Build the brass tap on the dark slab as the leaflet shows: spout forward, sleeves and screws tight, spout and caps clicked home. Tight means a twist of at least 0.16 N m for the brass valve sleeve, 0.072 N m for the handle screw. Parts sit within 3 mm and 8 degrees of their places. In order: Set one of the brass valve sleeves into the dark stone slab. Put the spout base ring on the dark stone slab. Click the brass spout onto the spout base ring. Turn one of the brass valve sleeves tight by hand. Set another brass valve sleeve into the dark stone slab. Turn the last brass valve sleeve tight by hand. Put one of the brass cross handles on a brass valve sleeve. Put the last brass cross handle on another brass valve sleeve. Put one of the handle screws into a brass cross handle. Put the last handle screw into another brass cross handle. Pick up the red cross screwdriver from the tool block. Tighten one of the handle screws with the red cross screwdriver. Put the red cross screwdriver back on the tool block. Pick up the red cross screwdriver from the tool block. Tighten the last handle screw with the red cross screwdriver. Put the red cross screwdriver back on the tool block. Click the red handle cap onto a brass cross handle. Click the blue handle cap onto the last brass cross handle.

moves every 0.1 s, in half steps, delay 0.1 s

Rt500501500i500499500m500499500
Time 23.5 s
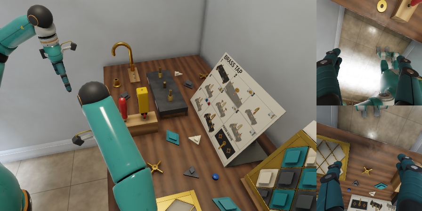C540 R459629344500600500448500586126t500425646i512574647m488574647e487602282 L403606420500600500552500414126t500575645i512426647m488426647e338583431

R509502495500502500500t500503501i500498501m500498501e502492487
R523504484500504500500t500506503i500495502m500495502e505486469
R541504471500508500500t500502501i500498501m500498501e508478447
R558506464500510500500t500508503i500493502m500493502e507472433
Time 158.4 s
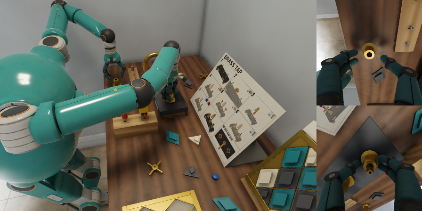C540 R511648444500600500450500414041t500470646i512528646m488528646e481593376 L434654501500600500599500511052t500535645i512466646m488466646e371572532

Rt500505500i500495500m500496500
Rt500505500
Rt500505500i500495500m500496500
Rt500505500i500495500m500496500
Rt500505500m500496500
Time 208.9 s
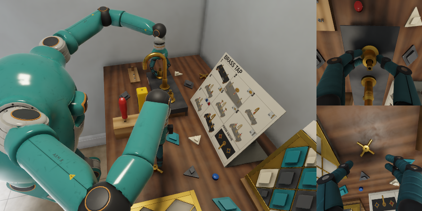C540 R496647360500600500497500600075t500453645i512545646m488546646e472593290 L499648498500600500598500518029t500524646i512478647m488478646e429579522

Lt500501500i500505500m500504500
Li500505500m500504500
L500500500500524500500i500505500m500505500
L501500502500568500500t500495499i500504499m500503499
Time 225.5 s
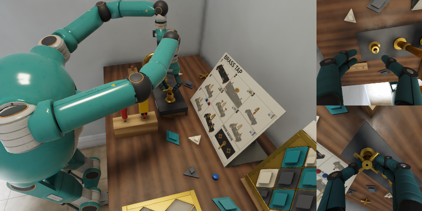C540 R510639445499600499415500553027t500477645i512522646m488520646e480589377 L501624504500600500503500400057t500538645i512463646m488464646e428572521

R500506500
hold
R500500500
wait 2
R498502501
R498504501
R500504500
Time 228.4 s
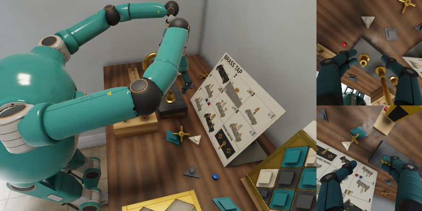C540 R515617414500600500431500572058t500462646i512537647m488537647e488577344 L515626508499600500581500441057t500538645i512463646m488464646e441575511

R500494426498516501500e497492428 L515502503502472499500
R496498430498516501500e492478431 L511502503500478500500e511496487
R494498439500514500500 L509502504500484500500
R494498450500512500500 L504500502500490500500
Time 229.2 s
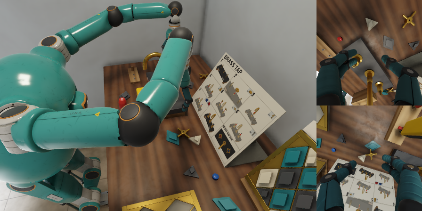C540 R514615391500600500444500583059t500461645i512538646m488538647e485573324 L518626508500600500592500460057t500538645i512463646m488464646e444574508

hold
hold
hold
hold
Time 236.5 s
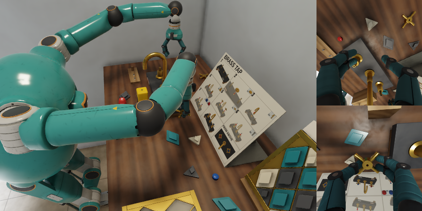C540 R521642412499600500472500596027t500478645i512522646m488522646e489586344 L518626508500600500592500460057t500538645i512463646m488464646e444574508

R488468535500466500500
R485472537500466500500
R483472538500466500500
R482476541500466500500
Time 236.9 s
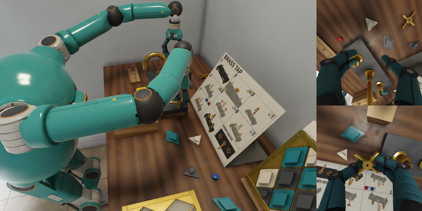C540 R518635420499600500448500585027t500478645i512522646m488522646e488583351 L518626508500600500592500460057t500538645i512463646m488464646e444574508

R485478541500466500500
R485482546500466500500
R483488550502466499500
R481494555502470499500
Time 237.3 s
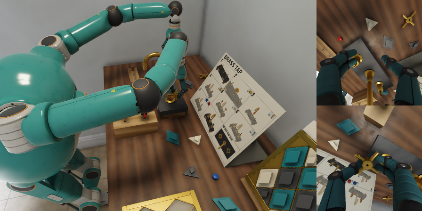C540 R514632430499600500428499569027t500478645i512522646m488522646e486582361 L518626508500600500592500460057t500538645i512463646m488464646e444574508

R483498559501476502500
R483504559501480502500e479498559
R482510552501484502500
R488514535503490501500
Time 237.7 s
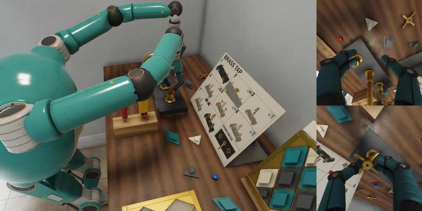C540 R510632442498600500418498557027t500478645i512522646m488522646e482582373 L518626509500600500592500460057t500538645i512463646m488464646e444574508

R495516519
R500512507
R501504502500500500500
hold
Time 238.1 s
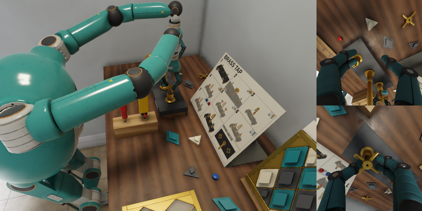C540 R510635445498600501417497555027t500478645i512522646m488522646e481583376 L518626508500600500592500460057t500538645i512463646m488464646e444574508

hold
R500502500
hold
R502506499
R501506497
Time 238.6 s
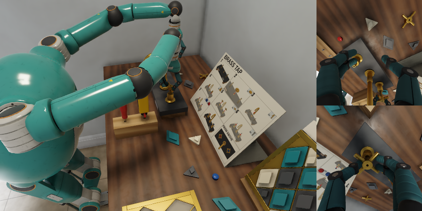C540 R510635445498600501417497555027t500478645i512522646m488522646e481584376 L518626508500600500592500460057t500538645i512463646m488464646e444574508

R499508498
R500508500
R498508501
R498506501
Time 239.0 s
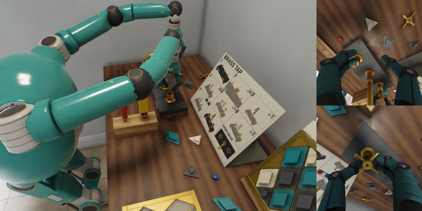C540 R510637444498600501417497555027t500478645i512522646m488522646e481585375 L518626508500600500592500460057t500538645i512463646m488464646e444574508

R500504500
hold
hold
hold
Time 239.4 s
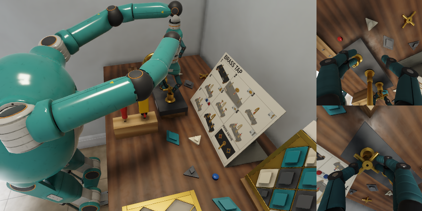C540 R510638444498600501417497555026t500478645i512522646m488522646e481585375 L518626508500600500592500460057t500538645i512463646m488464646e444574508

R498502501
R498504501
R500506500
R500506500
R500506500
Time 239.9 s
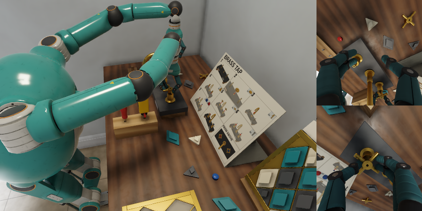C540 R510639444498600501417497555026t500478645i512522646m488521646e481586375 L518626508500600500592500460057t500538645i512463646m488464646e444574508

R500508500
R500508500
R502508499
hold
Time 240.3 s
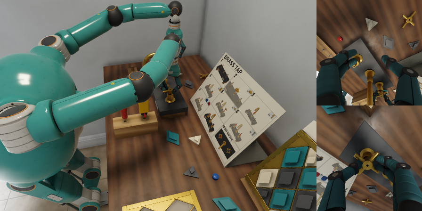C540 R510640444498600502417497555026t500478645i512522646m488522646e482587375 L518626508500600500592500460057t500538645i512463646m488464646e444574508

R501508497
hold
hold
Rt500512496i500491498m500491498
Rt500504499i500497499m500497499
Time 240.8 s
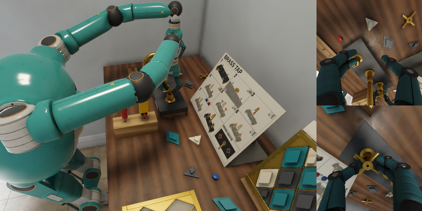C540 R510640444498600502417497555026t500479645i512522646m488522646e482587375 L518626508500600500592500460057t500538645i512463646m488464646e444574508

Rt500499500i500501500m500501500
Rt500498500i500502500m500502500
Rt500496500i500503500m500504500
Rt500495500i500504500m500505500
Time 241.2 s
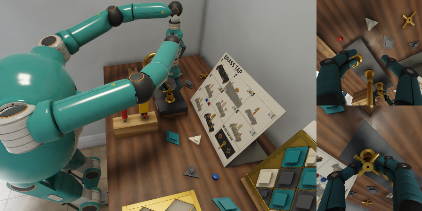C540 R510641444498600501417497555030t500476645i512524646m488524646e482587375 L518626508500600500592500460057t500538645i512463646m488464646e444574508

Rt500488500i500512500m500512500
Rt500489500
hold
hold
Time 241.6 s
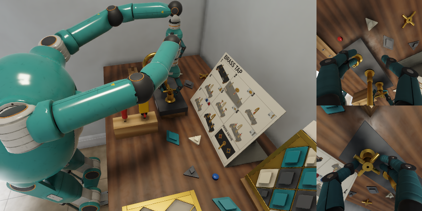C540 R510641444498600501417497555052t500465645i512534646m488534646e482587375 L518626508500600500592500460057t500538645i512463646m488464646e444574508

hold
hold
Rt500499500
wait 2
R501488502t500499500i500501500m500501500
R501472502m500502500
R500452500
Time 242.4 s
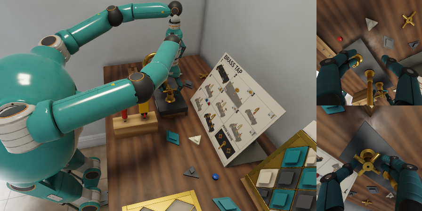C540 R510639444498600502417497555055t500463645i512536646m488536646e481586375 L518626508500600500592500460057t500538645i512463646m488464646e444574508

R501440497i500501500
R503436494e492458502
R505440485500504500500
R512450461499508498500
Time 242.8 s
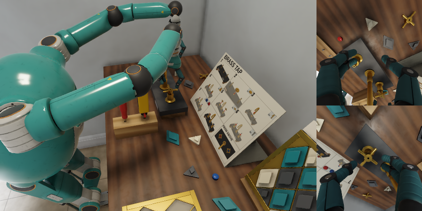C540 R510626443498600502417498556057t500463645i512536646m488537646e480577375 L518626508500600500592500460057t500538645i512463646m488464646e444574508

R514466436497510499500
R516474425497512499500
R512482426499514498500
R508486428499514498500
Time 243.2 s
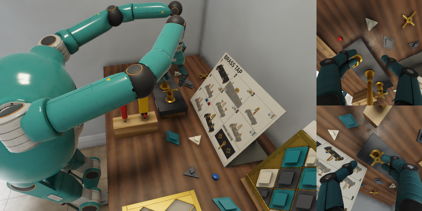C540 R513619430499600501422499562057t500463645i512536646m488537646e485575360 L518626508500600500592500460057t500538645i512463646m488464646e444574508

R506488427498516501500t500499500i500501500e512490426
R505490425499518503500
R504492424500518500500
R502492425500518500500
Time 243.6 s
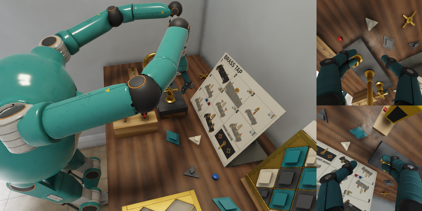C540 R515617413500600500430500572058t500462645i512537646m488537646e487574343 L518627509500600500592500460057t500538645i512463646m488464646e444575508

R498498427498518501500t500499501
R497498432499516503500
R496498438501514502500e491494441
R497498451500512500500
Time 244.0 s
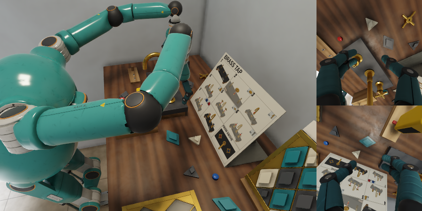C540 R514616398499600501440499580059t500461646i512537646m488537646e486574328 L518626509500600500592500460057t500538645i512463646m488464646e444574508

R498498464500508500500
R498506480498504501500
hold
hold
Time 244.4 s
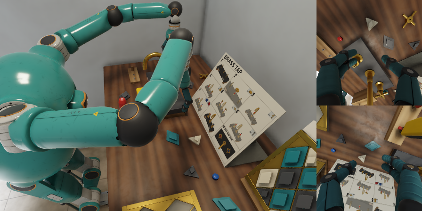C540 R514616391500600500444500583059t500461646i512537646m488537646e485573324 L518626508500600500592500460057t500538645i512463646m488464646e444574508

hold
R500500500
L499500503 B500500499
L496500505 B500500498
L491500505500498500500 B500501496
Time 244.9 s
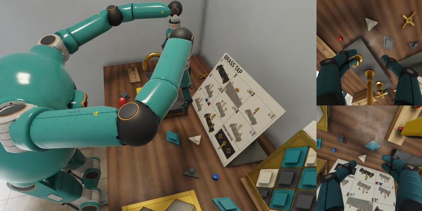C540 R514616391500600500444500583059t500461646i512537646m488537646e485573324 L518626509500600500592500460057t500538645i512463646m488464646e444574508

L490500506 B501502494
L489500509500496500500 B501503493
L487502513500496500500 B501503492
L483500515500496500500 B501503490
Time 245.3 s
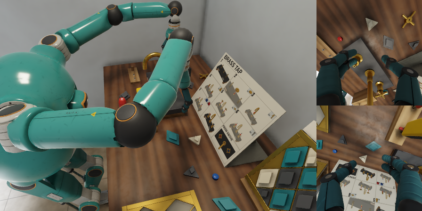C540 R514616390500600500446500584059t500461646i512537646m488537646e484573323 L518626509500600500592500461057t500538645i512463646m488464646e443573511

L480498514500496500500 B501504488
L477500516500494500500 B501504486
L474502520500494500500 B502505485
L473500521500494500500 B502505484
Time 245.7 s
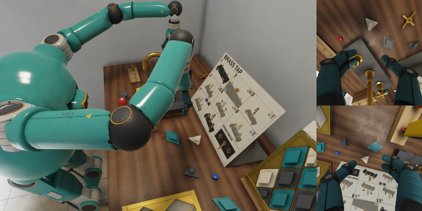C540 R514616386500600500449500586059t500461646i512537646m488537646e481573320 L518626509500600500592500461057t500538645i512463646m488464646e443573515

L471500522500492500500 B502505483
L468500524500492500500 B502506482
L468500524498492501500 B502506481
L467502527498492501500 B502507480
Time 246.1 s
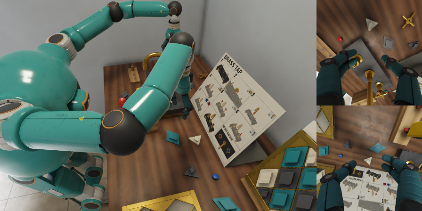C540 R513616381500600500454500589059t500461646i512537646m488537646e477573317 L518626509501600501592500461057t500538645i512463646m488464646e444572520

L465500528500492500500 B502507479
L463498529500492500500 B502507478
L461500528500490500500 B502507477
L459500529500490500500 B502508477
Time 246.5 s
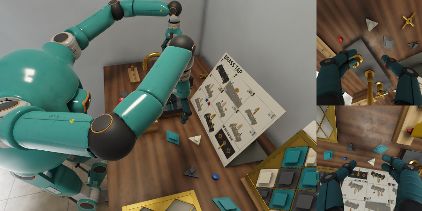C540 R513616376500600500460500592059t500461646i512537646m488537646e472573314 L518626509501600500592499461057t500538645i512463646m488464646e444571525

L460500531500490500500 B503508477
L460500531498490501500 B503508476
L460502531499492503500 B503507476
L457500530501492502500 B503507476
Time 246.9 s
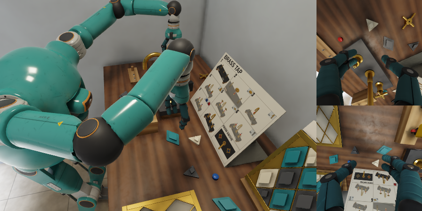C540 R511616370500600500466500594059t500461646i512537646m488537646e466573311 L518626509501600500592499461057t500538645i512463646m488464646e446571530

L457498530500490500500 B502508476
L460500531500490500500 B502508476
L458500532500490500500 B503508476
L459500529500490500500 B503508476
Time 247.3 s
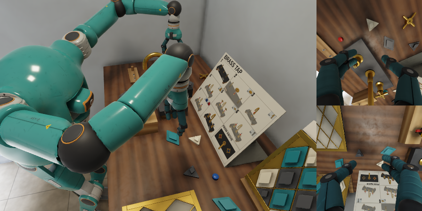C540 R509616364500600500473500596059t500461646i512537646m488537646e460573309 L517626510501600500592500461057t500538645i512463646m488464646e447570534

L462500527500490500500 B502508476
L463500529501492502500 B502507477
L462500530501492502500 B502507478
L462500527498490501500 B503507479
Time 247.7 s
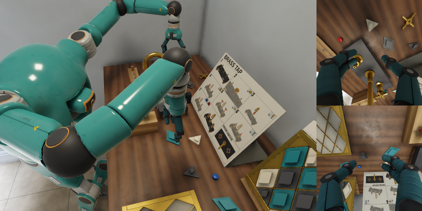C540 R507616358500600500480500598059t500461646i512537646m488537646e454573307 L518626510500600501592500461057t500538645i512463646m488464646e448570537

L466500525498492501500 B503507480
L468500524500492500500 B502506481
L468500524500492500500 B501506481
L468500521500494500500 B502505482
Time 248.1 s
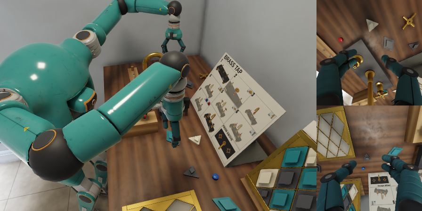C540 R506616353500600500486500599059t500461646i512537646m488537646e450573305 L518626510501600500592500461057t500538645i512463646m488464646e449570540

L473500521500494500500e472508512 B502505484
L478500518501494502500 B502505485
L477500516501494502500 B501505486
L480498517500494500500 B501504488
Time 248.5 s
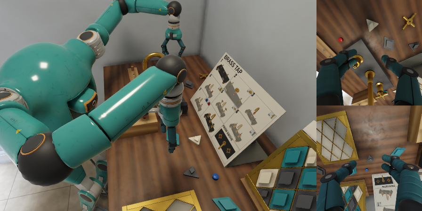C540 R504616349500600500491500600059t500461646i512537646m488537646e446574304 L518626510500600501592500461057t500538645i512463646m488464646e450571541

L480500514 B501503490
L486500511500496500500 B501503491
L489500509 B501503492
L491500508500498500500 B501502494
